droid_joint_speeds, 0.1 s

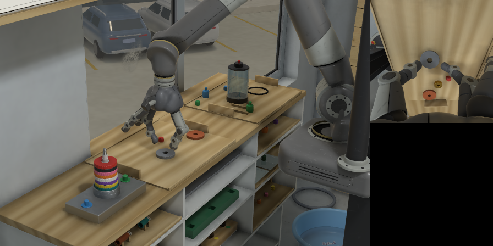R joints -24 19 6 112 -18 57 18, 489 240 57, 1 0 -100, 100 -2 1, 47, tips 0 -36 176, 30 125 157, 0 34 178, -30 125 157. Torso joints 663. Base. Camera -487 1555 812, 52 -76 -39, -82 -57 1

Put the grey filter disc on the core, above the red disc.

[0.01, 0.06, 0.00, 0.00, 0.02, -0.06, 0.00, 0.69, 0.000, 0.000, 0.000, 0.000, 0.000, 0.000, 0.000, 0.000, 0.000, 0.000, 0.000, 0.000, 0.000, 0.000, 0.000, 0.00]
